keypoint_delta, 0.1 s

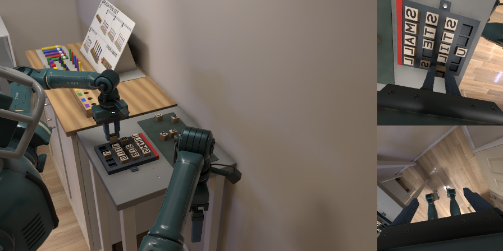R 31 668 613, 0 100 0, 14 0 -99, 110. L -235 783 1077, 0 100 0, -87 0 -49, 23. Base. Camera 837, 2 56 83, 100 -3 0

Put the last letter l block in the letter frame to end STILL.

R500500500 L500502501509499502493499493 B500500500
